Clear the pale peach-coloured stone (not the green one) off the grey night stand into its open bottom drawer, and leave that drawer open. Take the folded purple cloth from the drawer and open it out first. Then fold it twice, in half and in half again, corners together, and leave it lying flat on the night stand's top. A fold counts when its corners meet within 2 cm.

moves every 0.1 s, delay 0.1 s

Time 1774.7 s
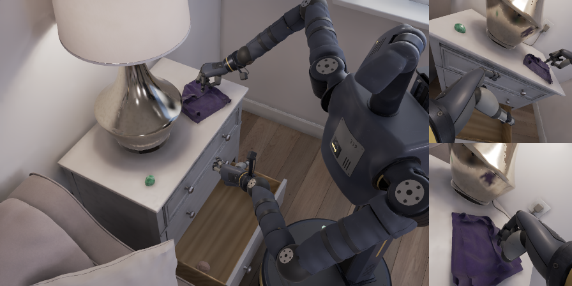C549 R492806583463593495408463489000t521544580i517547624m506544574r490540566l478539559e587714583 L520813497518547586598483488096t515512623i524394624m506394625r490460566l479461559e554769377

R500518501
R498516500
R496513500
R492508500
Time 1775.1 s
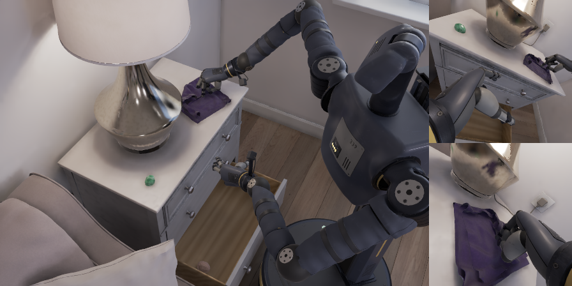C549 R492814584463593496408463490000t521544580i517547624m506544574r490540566l478539559e583718583 L520813497518547586598483488096t515512623i524394624m506394625r490460566l479461559e554769377

R489503500
R488501500
R487500500e488500499
R487498500i499503501e488498499
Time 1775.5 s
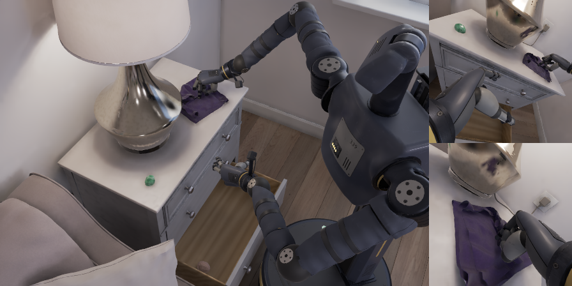C549 R488815584463593496408463490000t521544580i518546624m506544574r490540566l478539559e578720582 L520813497518547586598484488096t515512623i524394624m506394625r490460566l479461559e554769377

R487496501e490499498 Le500499500
R487495501
R488494501i500499500
R488493500i500499500
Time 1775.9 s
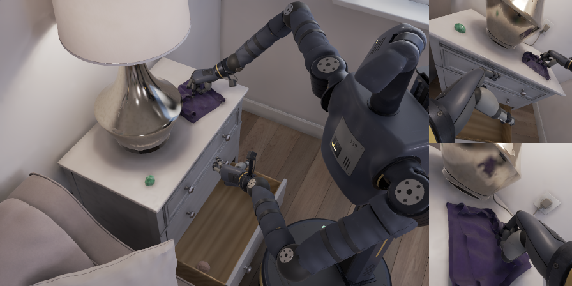C549 R482814584463593496408463490000t521544580i517549625m506544574r490540566l478539559e573720582 L520813497518547586598483488096t515512623i524394624m506394625r490460566l479461559e554769377

R488494501
R488495502
R488494501
R488495501
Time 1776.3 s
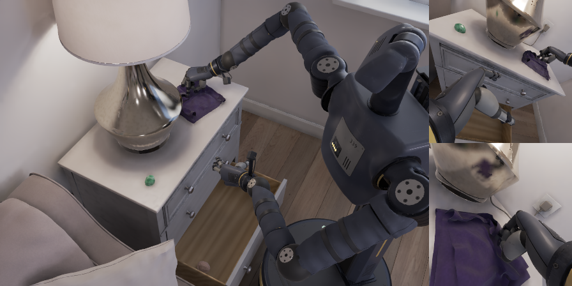C549 R476812585463593496408463490000t521544580i517547624m506544574r490540566l478539559e571720581 L520813497518547586598483488096t515512623i524394624m506394625r490460566l479461559e554769377

R488496501
R487499501
R487501502
R487502501
